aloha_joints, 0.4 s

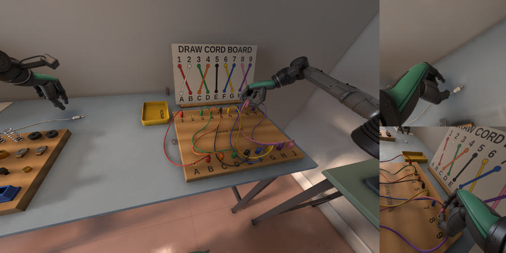R joints 103 53 -84 44 128 -80 -47, 639 -383 851, -21 29 -93, 76 65 3, 2, tips 17 34 106, 18 57 109, 7 45 63, -10 43 56, -22 42 51. L joints 103 56 -79 78 67 -65 33, 700 356 874, 1 -1 -100, -99 -15 -1, 12, tips 15 -28 124, 15 -66 125, 6 -43 74, -10 -40 66, -21 -39 60. Torso joints 129. Base. Camera 214 -18 1165, 71 -18 -69, -19 -98 6
[1.804, 0.981, -1.380, 1.360, 1.175, -1.134, 0.578, 0.12, 0.015, -0.028, 0.124, 0.015, -0.066, 0.125, 0.006, -0.043, 0.074, -0.010, -0.040, 0.066, -0.021, -0.039, 0.060, 1.796, 0.923, -1.460, 0.764, 2.239, -1.396, -0.820, 0.02, 0.017, 0.034, 0.106, 0.018, 0.057, 0.109, 0.007, 0.045, 0.063, -0.010, 0.043, 0.056, -0.022, 0.042, 0.051, 0.129, 0.000, 0.000, 0.000]

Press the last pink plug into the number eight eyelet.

[1.804, 0.981, -1.380, 1.360, 1.175, -1.134, 0.578, 0.13, 0.014, -0.027, 0.124, 0.015, -0.065, 0.125, 0.007, -0.043, 0.075, -0.010, -0.040, 0.066, -0.022, -0.040, 0.059, 1.774, 0.931, -1.453, 0.776, 2.246, -1.381, -0.829, 0.00, 0.018, 0.043, 0.101, 0.020, 0.045, 0.101, 0.007, 0.045, 0.063, -0.010, 0.043, 0.056, -0.021, 0.041, 0.052, 0.129, 0.000, 0.000, 0.000]
